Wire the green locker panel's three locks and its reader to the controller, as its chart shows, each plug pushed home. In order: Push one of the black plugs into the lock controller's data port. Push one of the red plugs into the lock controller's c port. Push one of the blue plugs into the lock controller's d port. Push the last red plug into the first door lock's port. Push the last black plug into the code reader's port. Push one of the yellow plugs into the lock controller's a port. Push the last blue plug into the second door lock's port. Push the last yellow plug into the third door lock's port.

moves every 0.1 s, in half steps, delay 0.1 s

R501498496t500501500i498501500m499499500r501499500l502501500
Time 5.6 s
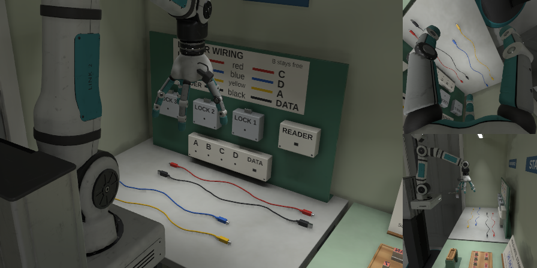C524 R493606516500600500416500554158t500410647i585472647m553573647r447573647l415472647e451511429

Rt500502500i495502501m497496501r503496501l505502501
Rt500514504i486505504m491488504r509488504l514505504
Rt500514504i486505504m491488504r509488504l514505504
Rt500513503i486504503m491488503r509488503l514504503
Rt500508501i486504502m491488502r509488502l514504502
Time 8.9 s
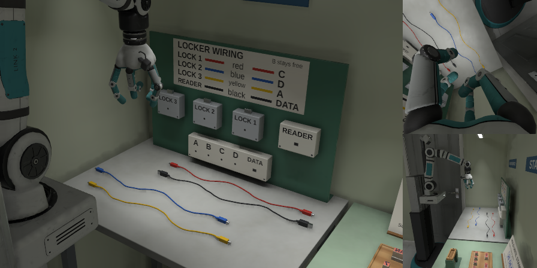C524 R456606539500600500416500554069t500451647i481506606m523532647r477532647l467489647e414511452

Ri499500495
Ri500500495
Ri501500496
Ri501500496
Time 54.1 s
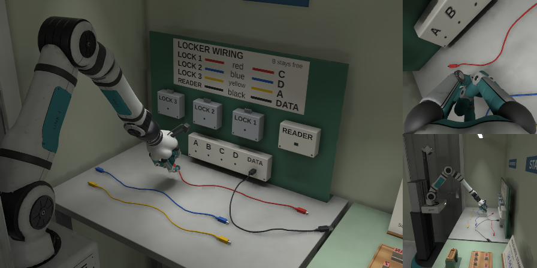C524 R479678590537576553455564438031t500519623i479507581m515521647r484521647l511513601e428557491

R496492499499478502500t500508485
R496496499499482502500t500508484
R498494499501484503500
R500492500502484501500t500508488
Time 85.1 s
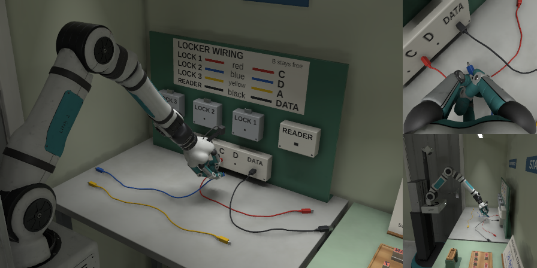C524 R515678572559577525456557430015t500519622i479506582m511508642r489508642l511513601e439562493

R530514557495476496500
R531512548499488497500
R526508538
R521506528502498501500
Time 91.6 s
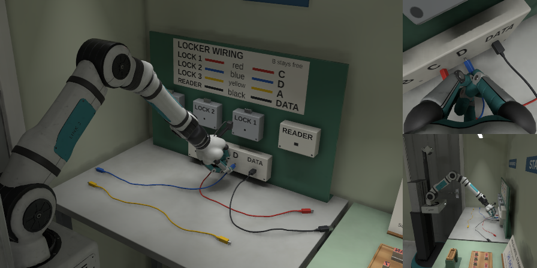C524 R523683588557574535472558423015t500519622i479506582m508511647r492511647l511513601e444571500

Rt500507489
Rm494494497r506494497
Rr507494497
Rt500507488m503505500r497506500
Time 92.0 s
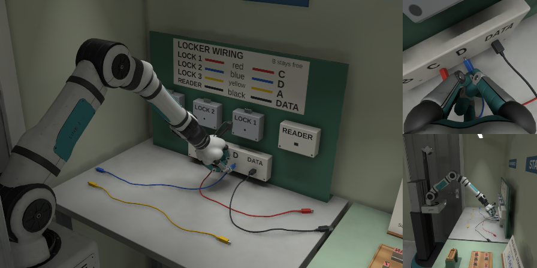C524 R522683588557574535472558423012t500519622i479506582m507509648r493508648l511513601e444571500

Rt500508486
hold
Rm504505500r497505500
Rt500507489m505506501r496505500
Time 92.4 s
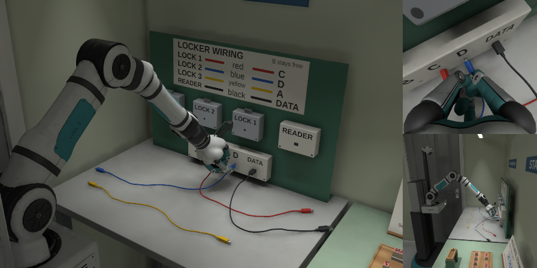C524 R523683589557574535472558423021t500520621i479506582m510514648r490514648l511513601e444571500

Rm504504501r495506501
Rm503503500r496505500
Rt500507488m501502499
Rt500508487m501503499r499502499
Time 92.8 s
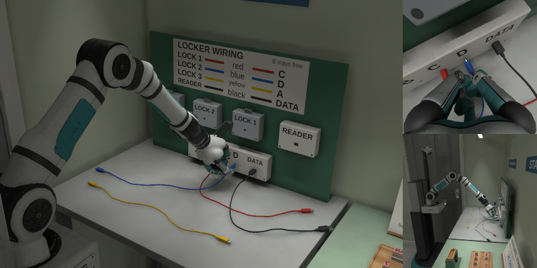C524 R523683588557574535472558423029t500519622i479506582m514519648r485519648l511513601e444571500

Rt500508485m501502499
Rt500508486m501502499
Rt500507489
hold
R501500498
R500508496t500507488
R500510496t500507487
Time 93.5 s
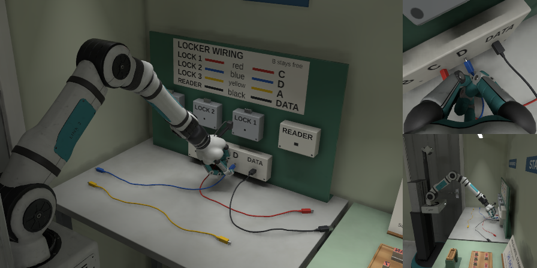C524 R523683589557574535472558424032t500519622i479506582m515521647r485521647l511513601e444572500

R500506496t500508485
Rt500508486
Rt500507489
hold
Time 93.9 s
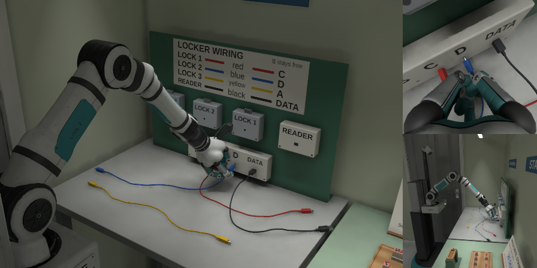C524 R523684588557574535472558424032t500519622i479506582m515521647r485521647l511513601e444572501

Rm496495500r504495500
Rt500507488
Rt500508487m496495500r504495500
Rt500508485m497495500r504495500
Rt500508484m497495500r504495500
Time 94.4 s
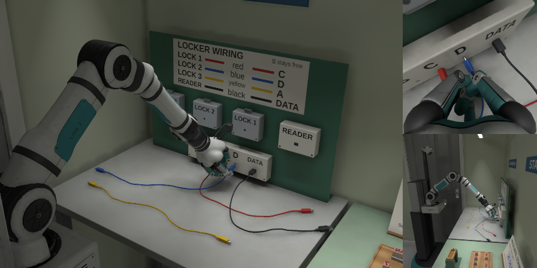C524 R523684588557574535472558423024t500519622i479506582m512517647r488516647l511513601e444572501

Rt500508485m497495500r504495500
Rt500508489m496495500r504494499
Rm496495499r505493498
Rm495494497r506492496
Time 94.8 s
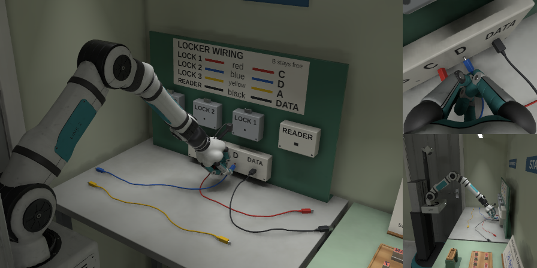C524 R523685588557574535472558423014t500520622i479506582m508511648r493510647l511513601e444572501

Rm495493497r507492496
Rt500507487m494493497r507493495
Rt500507486
R502496501m494495497r506495496
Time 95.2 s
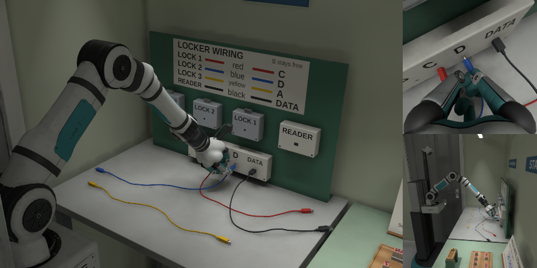C524 R522685588557574535472558423011t500519622i479506582m507508647r493507647l511513601e444572501

Rt500507488m503505500r497505500
Rt500507489
Rm504505500r498506500
Rt500507488m505504500r497506500
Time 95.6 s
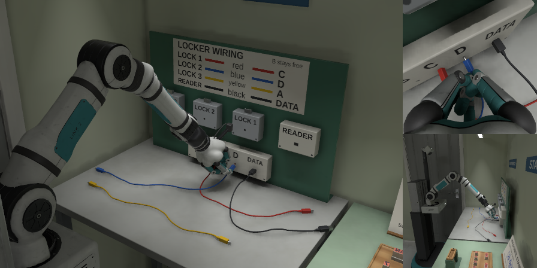C524 R523684588557574535472558423016t500519622i479506582m509511647r491510647l511513601e444572501

Rt500508487m504505500r497505500
Rt500508486m503505500r497505500
Rt500508485m503506500r497505500
Rm503506500r496506500
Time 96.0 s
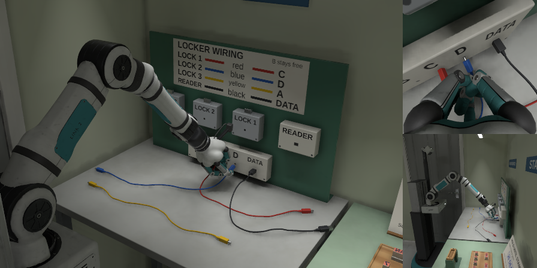C524 R523684588557574535472558423024t500519622i479506582m513516647r488516646l511513601e444572501

Rt500507488
Rt500507489
hold
hold
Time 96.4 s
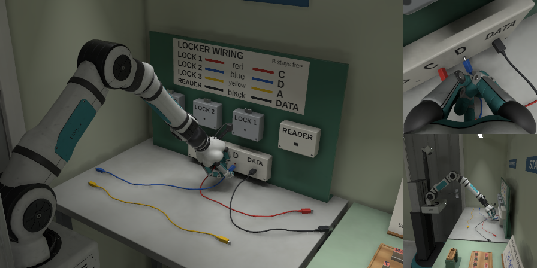C524 R523684588557574535472558423032t500519622i479506582m516521647r485521646l511513600e444572501

R499506497t500508487
R496512499t500508485
R496508499t500508484
Rt500508485
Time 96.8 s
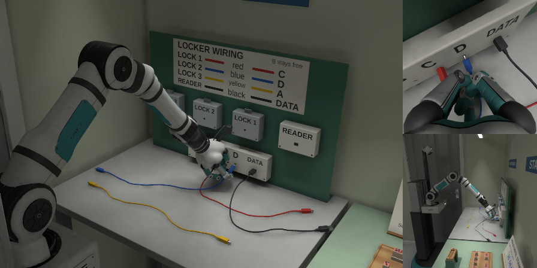C524 R522686588557574535472558423032t500519621i479506582m516522647r484521646l511513600e445573501

Rt500507488
hold
Rm496495500r504495500
hold
Rt500508486m496495500
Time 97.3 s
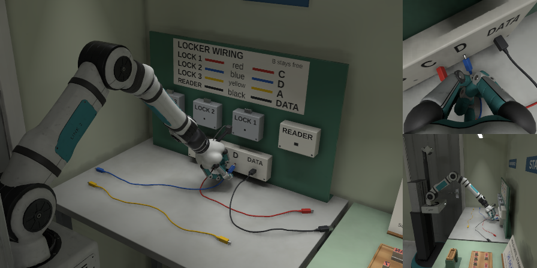C524 R522686588557574535472558423031t500519621i479506582m515521647r485520647l511513600e445573501

Rm496495500r504495500
Rt500508484m496495500r504495500
Rt500508485m496495500r504495500
Rt500508488m496495499r504495499
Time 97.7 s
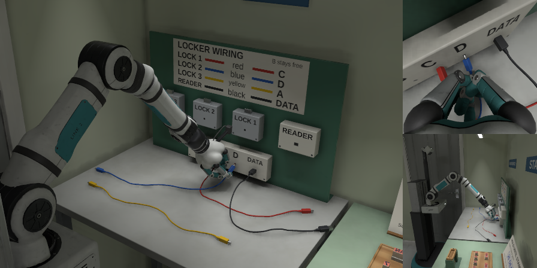C524 R522686588557574535472558423021t500519621i479506582m510515648r489514647l511513600e445573501

Rm496494498r504495499
Rm495493497r504494498
Rm495493497r503495499
R501498498r504494498
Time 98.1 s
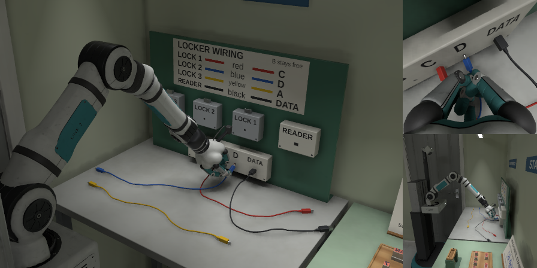C524 R522686588557574535472558423012t500520622i479506582m506507646r492511648l511513600e445573501

Rt500508486r504493498
hold
Rt500507489m497498498
R502494501m498499499
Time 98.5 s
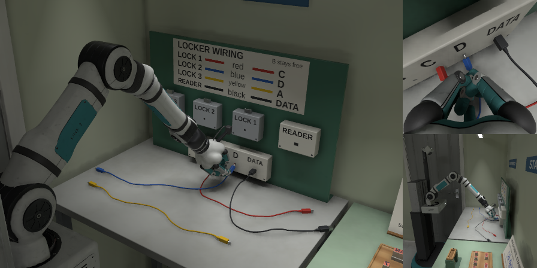C524 R522686588557574535472558423009t500520621i479506582m504504645r492510649l511513601e445573501

R501498498
Rt500507488
Rt500507487
Rt500508485
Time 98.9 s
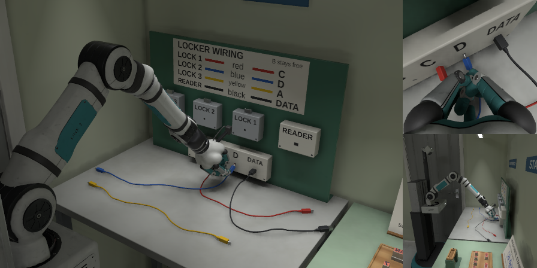C524 R522687588557574535472558423008t500519622i479506582m504503644r492510649l511513601e445573501

Rt500508486m499500500
Rt500507488
R504494500t500507489
R507488503500500500500
R509488505t500507488
R510490506t500508487m497499498
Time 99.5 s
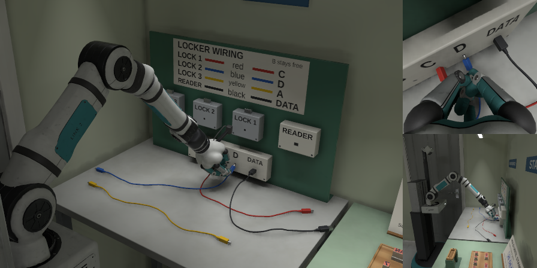C524 R522686588557574534472557423011t500519622i479506582m504504645r491512650l511513600e445573501

R510490508t500508485m496496496
R511492511m495494494
R510492513m494493494
R508492512t500507488m495494496
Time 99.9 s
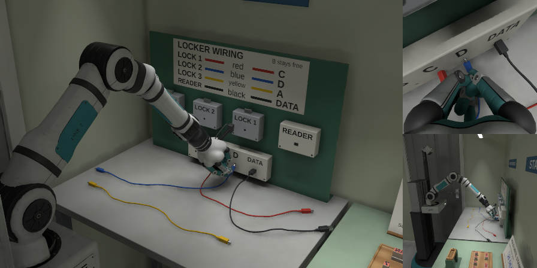C524 R524686590557575534471557423013t500519621i479506582m503504644r489516652l511513600e445574502

R503500503t500507489m499500500
Rm500503502
hold
Rt500508487m500503502r503497498
